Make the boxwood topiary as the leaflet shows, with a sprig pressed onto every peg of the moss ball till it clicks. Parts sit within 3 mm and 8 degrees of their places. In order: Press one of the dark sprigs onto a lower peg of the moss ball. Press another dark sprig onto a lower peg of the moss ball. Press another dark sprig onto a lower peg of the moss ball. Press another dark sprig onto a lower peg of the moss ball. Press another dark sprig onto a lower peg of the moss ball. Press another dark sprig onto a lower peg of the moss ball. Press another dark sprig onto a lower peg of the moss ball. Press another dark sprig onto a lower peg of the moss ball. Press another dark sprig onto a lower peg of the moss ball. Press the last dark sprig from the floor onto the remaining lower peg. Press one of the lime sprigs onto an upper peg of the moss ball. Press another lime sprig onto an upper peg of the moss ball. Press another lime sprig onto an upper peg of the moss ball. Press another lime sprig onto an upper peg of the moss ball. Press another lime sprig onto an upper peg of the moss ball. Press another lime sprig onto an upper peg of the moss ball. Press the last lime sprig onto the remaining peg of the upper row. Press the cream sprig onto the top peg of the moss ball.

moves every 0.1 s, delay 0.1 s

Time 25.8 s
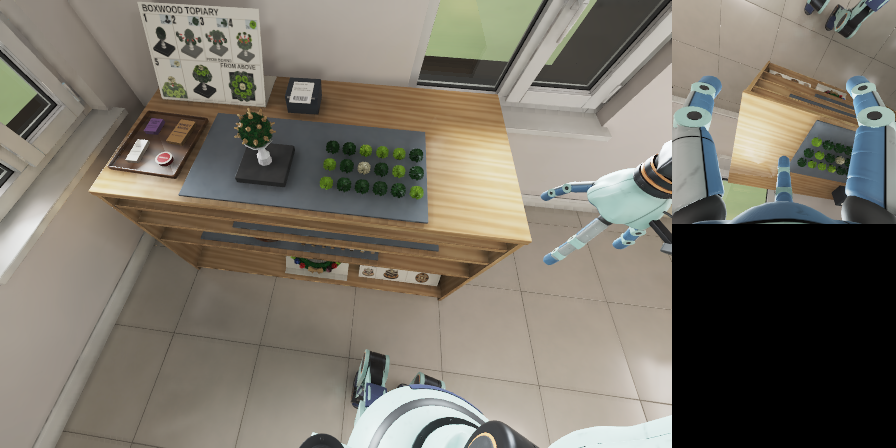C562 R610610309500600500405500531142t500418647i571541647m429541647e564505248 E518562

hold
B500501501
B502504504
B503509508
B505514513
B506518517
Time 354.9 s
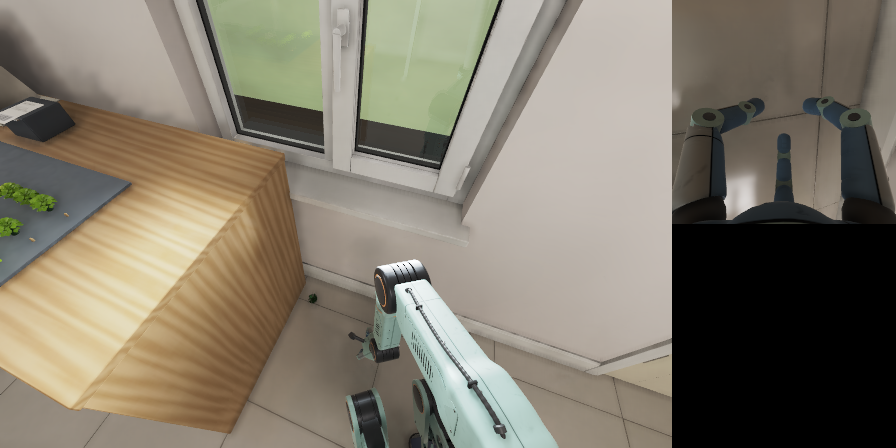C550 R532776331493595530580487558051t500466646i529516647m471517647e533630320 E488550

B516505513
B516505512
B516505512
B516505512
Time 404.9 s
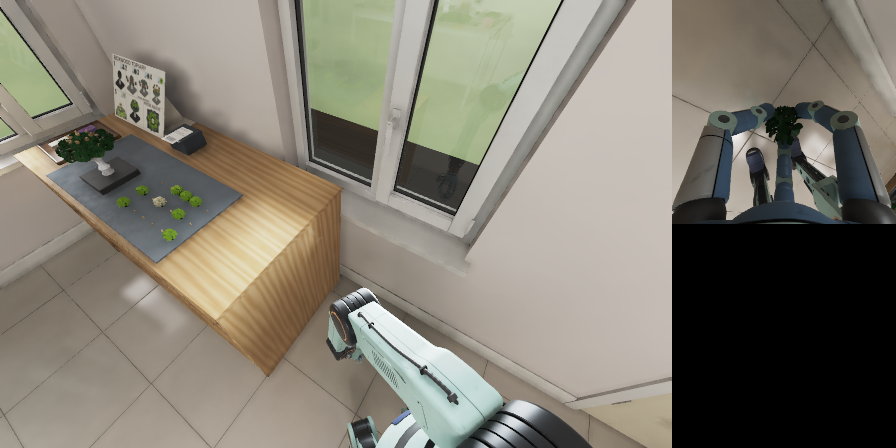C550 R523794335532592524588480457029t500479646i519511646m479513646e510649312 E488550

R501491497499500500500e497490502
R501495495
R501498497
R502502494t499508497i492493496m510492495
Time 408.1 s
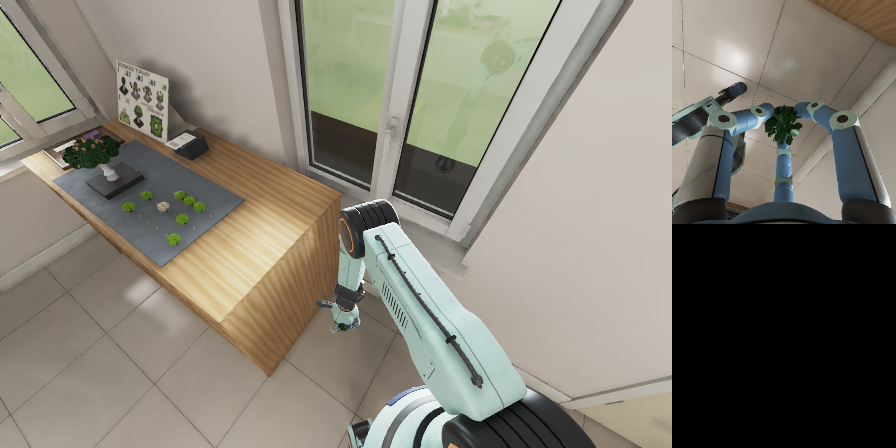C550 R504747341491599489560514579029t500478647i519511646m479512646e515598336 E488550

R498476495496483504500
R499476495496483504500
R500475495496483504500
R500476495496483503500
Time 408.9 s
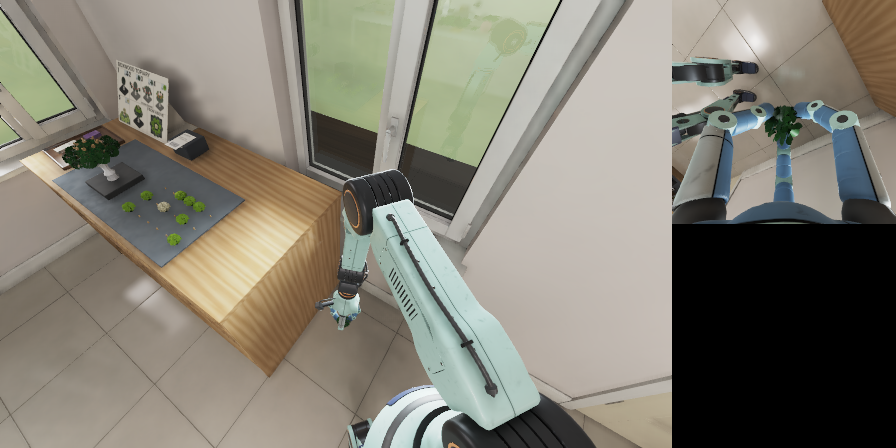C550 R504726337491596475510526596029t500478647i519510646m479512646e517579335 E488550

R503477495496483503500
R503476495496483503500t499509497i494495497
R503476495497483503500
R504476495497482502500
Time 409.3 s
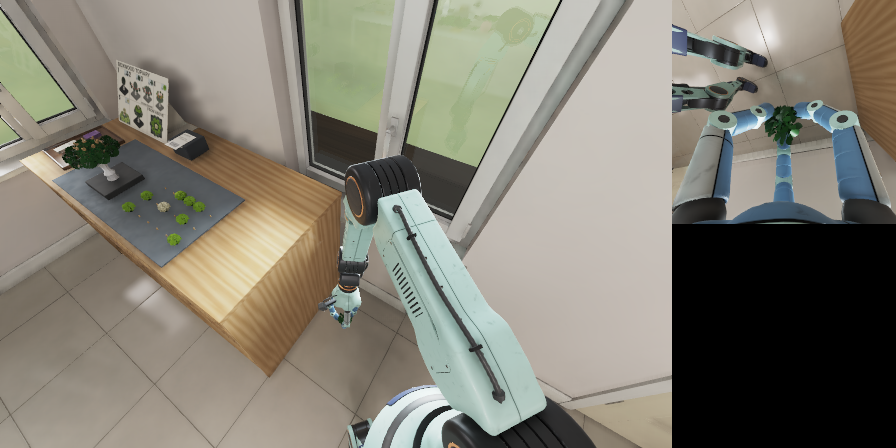C550 R505715335494595469484530594029t500478647i519510646m479512646e517571334 E488550

R505477495497482502500
R505477496497482502500
R505476496497482502500
R506477496497483502500
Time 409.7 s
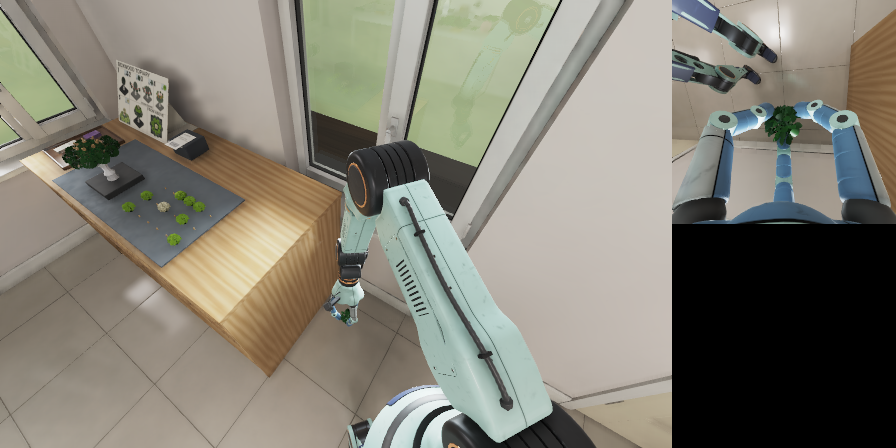C550 R507705332500593464458532585029t500478647i520510646m479512646e518562331 E488550

R506478497497483502500
R506478497497482501500
R506478498497482501500
R507478499498482501500
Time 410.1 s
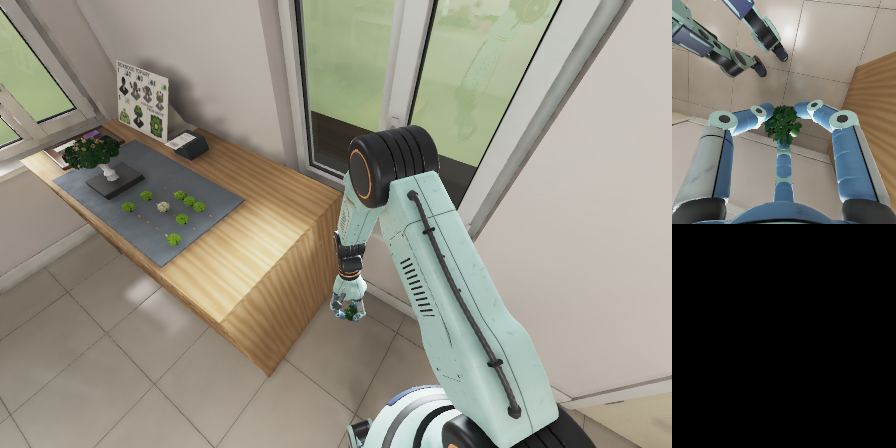C550 R510695331507592461436534569029t500479647i520510646m479512646e518555327 E488550

R508478499498482501500
R508477499497482500500
R507479500497484500500
R504487501498490500500t499509496i493497497m509492496
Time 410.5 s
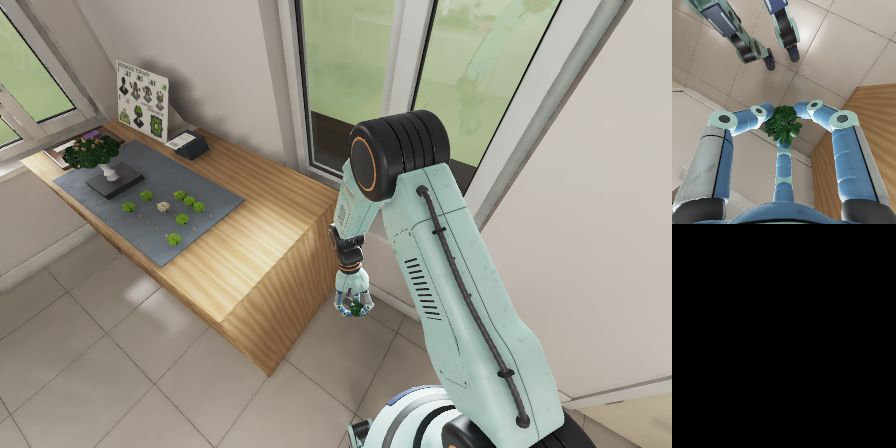C550 R514685330516591461420535549029t500479647i520510646m479512646e518548323 E488550

hold
hold
Rt499509496i494496497m508493496
R500498499500499500500
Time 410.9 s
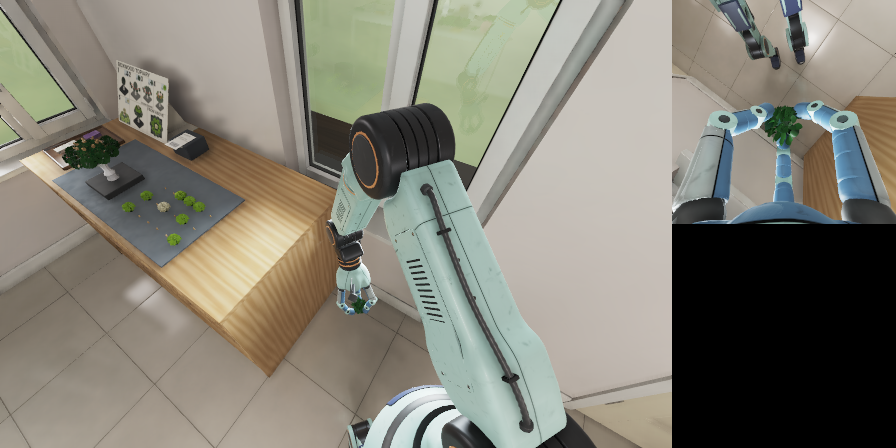C550 R515683331518590461417535544029t500479647i519511646m479512646e518547323 E488550

R502490499500492500500
R505481499499485500500
R507477500498483499500
R507477502498482499500
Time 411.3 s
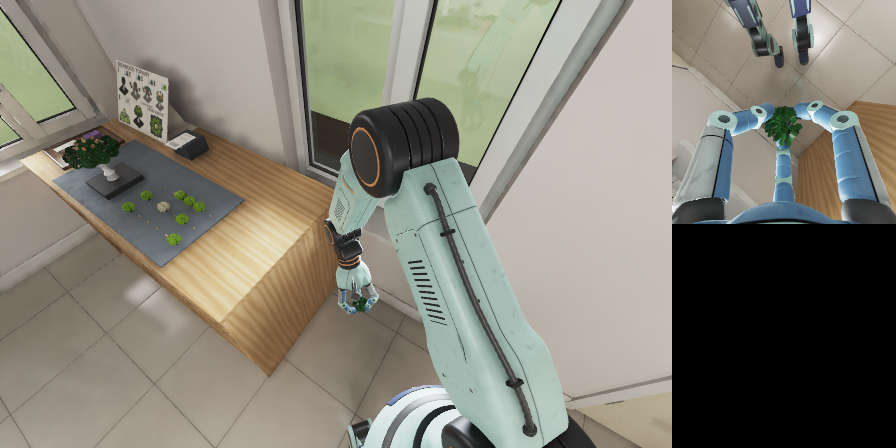C550 R516678330523590464412535531029t500479647i519511646m478512646e518542319 E488550

R507478503497482499500
R507477504497482498500
R506477505498482498500
R505476505498482498500
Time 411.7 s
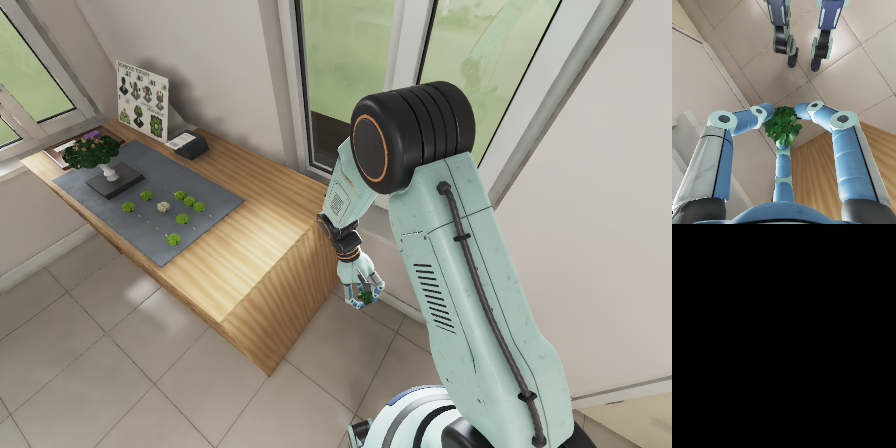C550 R520668332534588468407538504029t500479647i519511646m478512646e518535313 E488550

R505477506498483497500
R505476507498482497500
R505475508498482497500
R504474508498483496500
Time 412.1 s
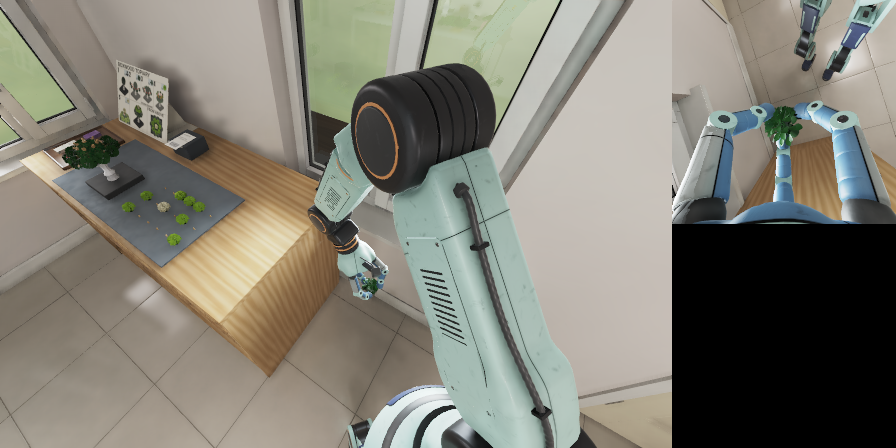C550 R522657335545586477411540479029t500479647i519511646m478512646e518529307 E488550

R503474509498483496500
R502473510499482496500
R501473510499482495500
R501472510499483495500
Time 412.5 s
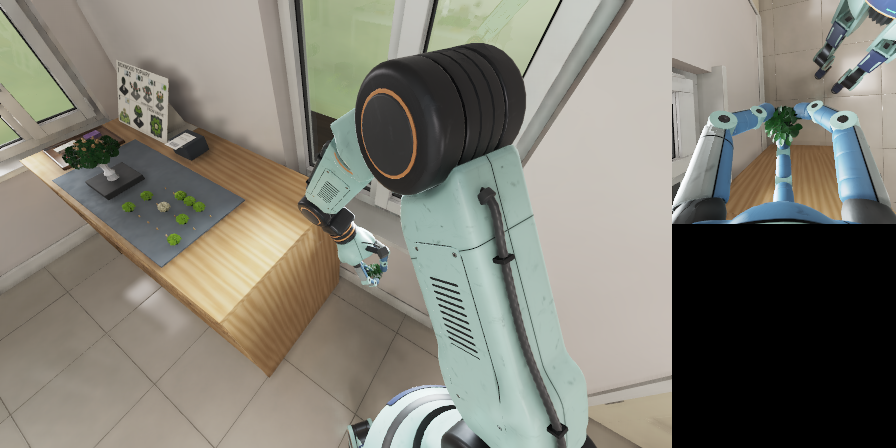C550 R524645339554583488422544455029t500479647i519511646m478512646e519524301 E488550

R500472511499483494500
R499470512499483494500
R498470512500483494500
R497469512500484493500
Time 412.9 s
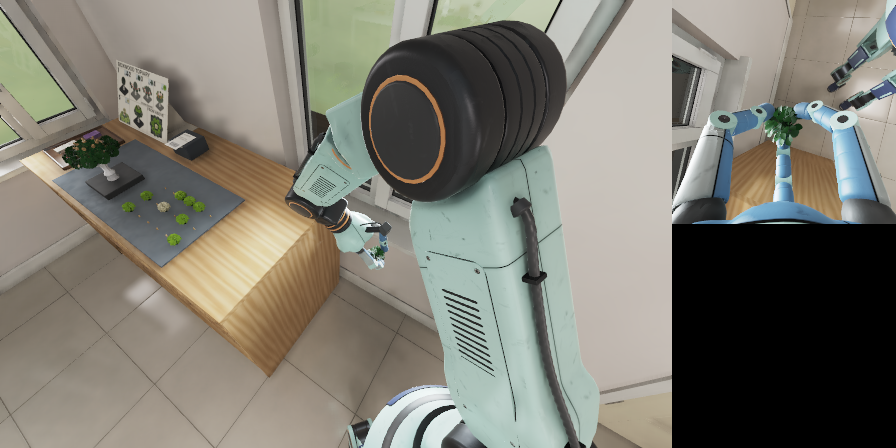C550 R524632345562579502440549437029t500479647i519511646m478512646e520519294 E488550

R497472511500486494500
R497476510500488495500
R497482507501492496500
R497487504501494497500
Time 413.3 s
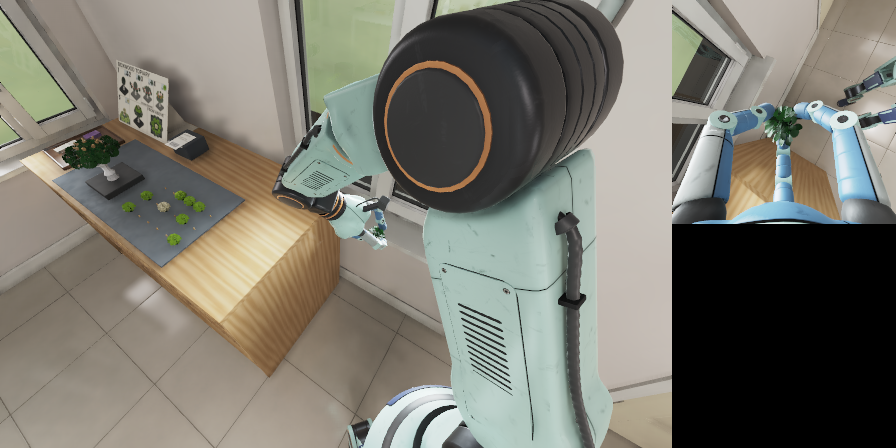C550 R523620350566573515458553426029t500479647i519511646m478512646e521516289 E488550

R499493502t499509497i495495498m510493496
R500497501500499499500
hold
hold
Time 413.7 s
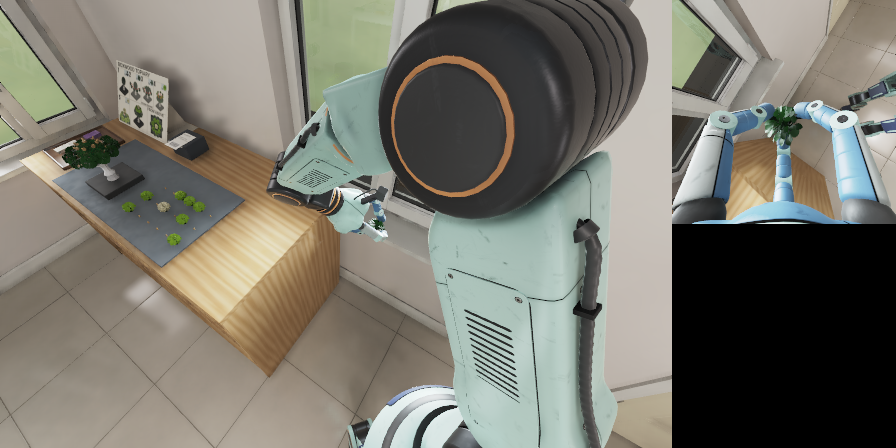C550 R522618351567572518462554425029t500479647i519510646m479512646e521515288 E488550

E502500
E519499
E548496
E577494
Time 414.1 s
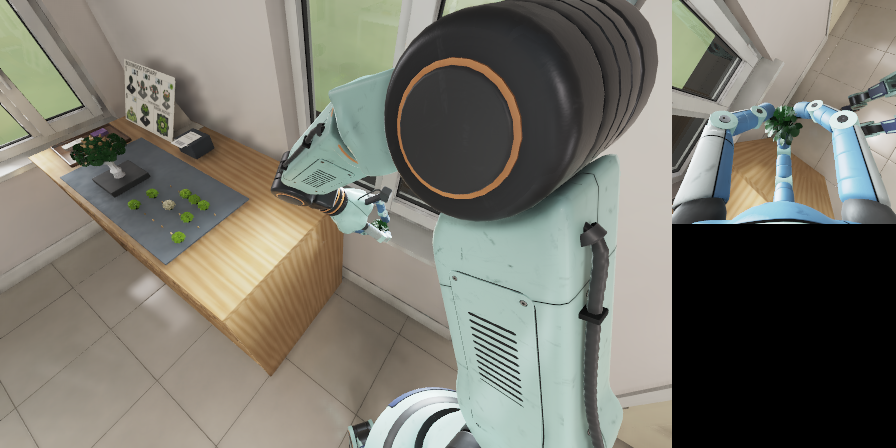C550 R530618349568572513457554428029t500479647i519510646m479512646e525516287 E492550

E593493
E586494
E559496
hold
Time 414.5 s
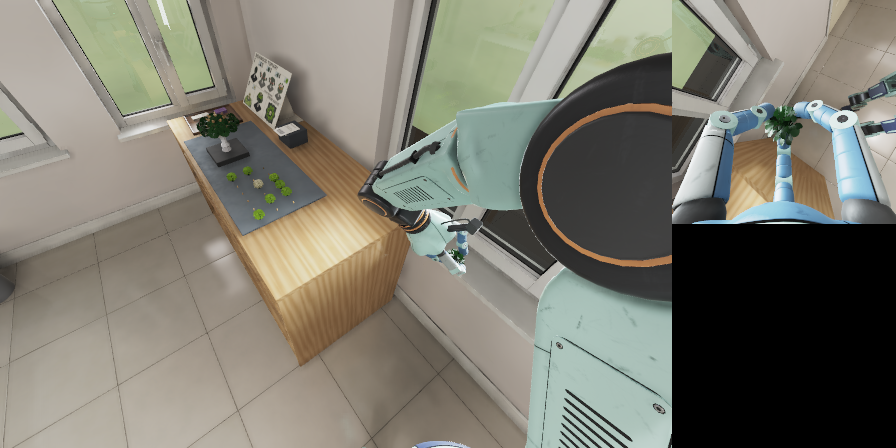C548 R570618330569572488434554448029t500479647i519510646m479512646e543516273 E513548

hold
hold
hold
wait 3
Rt499509496i494497497m509492496 B500501499
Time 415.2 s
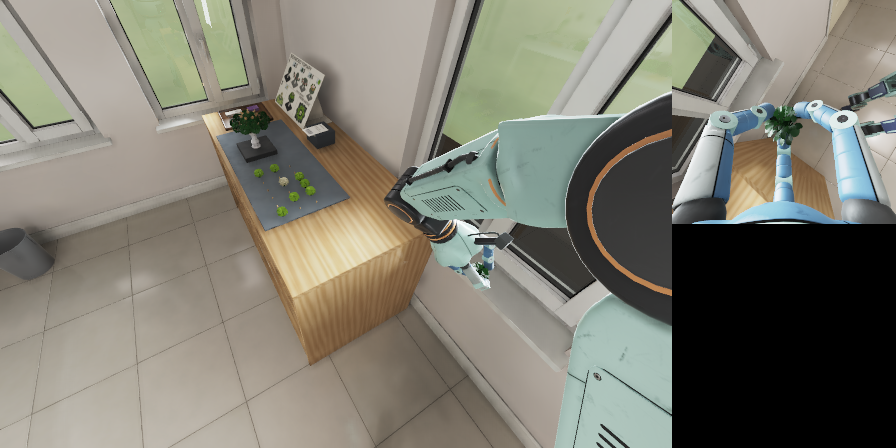C548 R573618327568572486432554450029t500479647i519510646m479512646e545516272 E515548

B499503498
B498506497
B497509496
Rt500506497i497498499m506494497 B496511494
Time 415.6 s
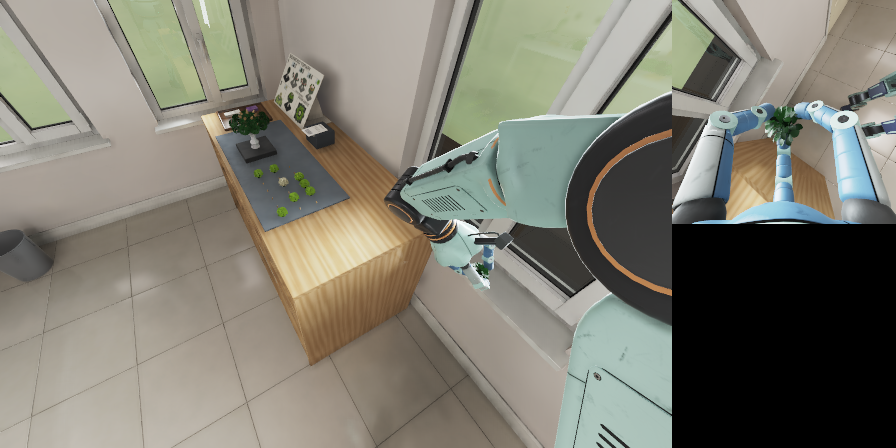C548 R573618327568572486432554450029t500479647i519511646m479512646e544516272 E515548

B495513492
B494515491
Rm507494497 B493518490
B492520489
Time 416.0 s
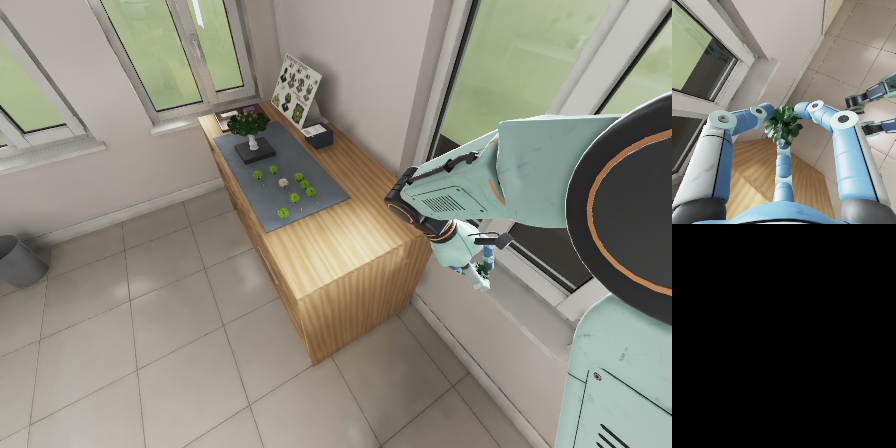C548 R573618327568572486432554450029t500479646i519511646m478512646e544516272 E515548

B492523487
B491524486
B491526485
B490528484
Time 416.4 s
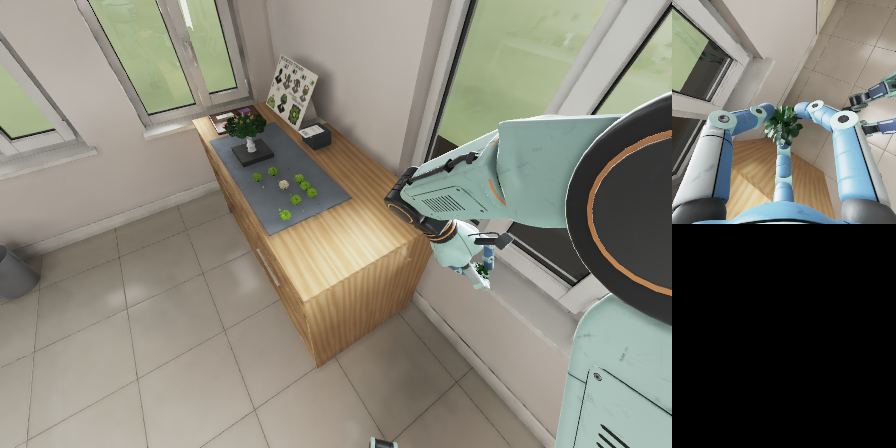C548 R573618327568572486432554450029t500479646i519511646m478512646e544516272 E515548

B489530483
B488531482
B488533481
B488535480
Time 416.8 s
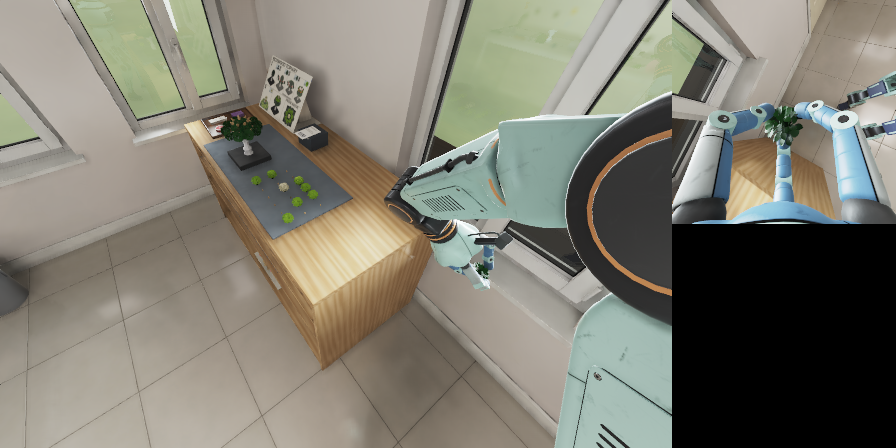C548 R573618327568572486432554450029t500479646i519511646m478512646e544516272 E515548

B487536480
B487537479
B486538478
B486539478
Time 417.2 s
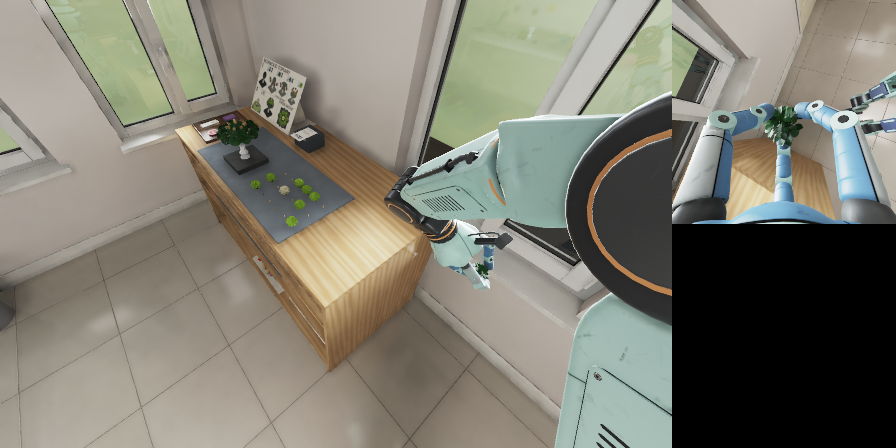C548 R573618327568572486432554450029t500479646i519511646m478512646e544516272 E515548

B486539478
B486540477
B486541477
B485541477
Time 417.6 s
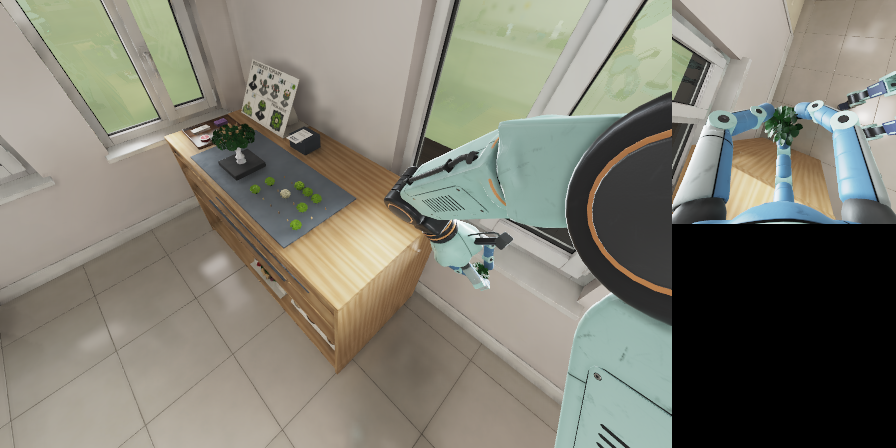C548 R573618327568572486432554450029t500479646i519511646m478512646e544516272 E515548

B485541477
B486540477
B486540477
B486540477
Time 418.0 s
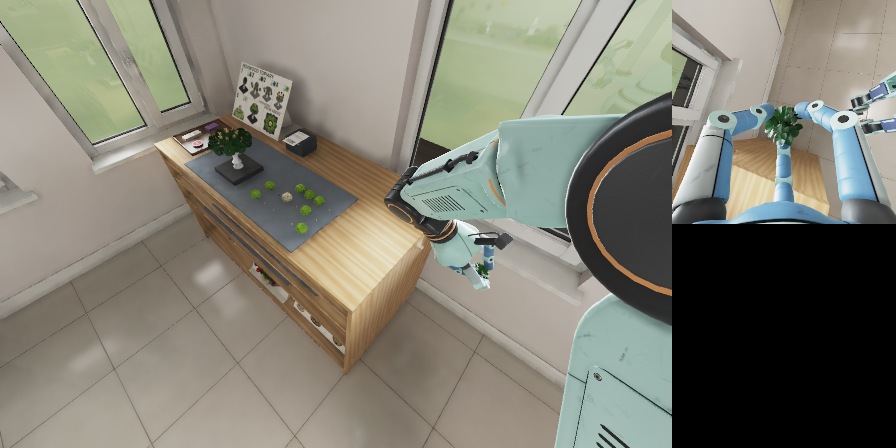C548 R573618327568572486432554450029t500479646i519511646m478512646e544516272 E515548

Ri497497499 B486539478
B486539478
B486537479
B487537479
